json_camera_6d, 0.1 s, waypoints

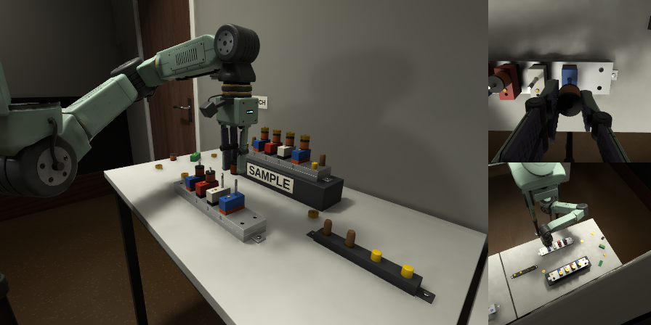R -18 2 554, -2 95 32, 66 25 -71, 24. Base. Camera 1175, 1 -95 -32
{"arm": {"position": [-0.018, 0.002, 0.554], "rotation": [0.754, -0.194, 0.628, 0.657, 0.251, -0.711], "gripper": 0.024}, "base": [0.000, 0.000, 0.000]}

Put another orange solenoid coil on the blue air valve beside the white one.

{"arm": {"position": [-0.019, 0.010, 0.558], "rotation": [0.746, -0.200, 0.635, 0.666, 0.247, -0.704], "gripper": 0.013}, "base": [0.000, 0.000, 0.000]}
